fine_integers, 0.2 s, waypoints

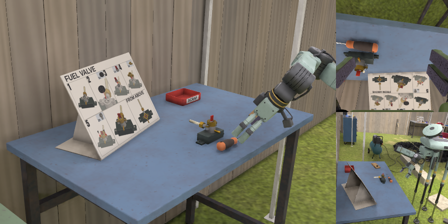R 556 401 121, 55 16 -82, -28 96 0, 120. Base. Camera -177 1390 631, 70 -62 -35, -66 -75 3
55623,40143,12099,-3582,25098,1152,11995,0,0,0

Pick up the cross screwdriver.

56485,39813,12099,-2170,25510,1081,11194,2,1,0
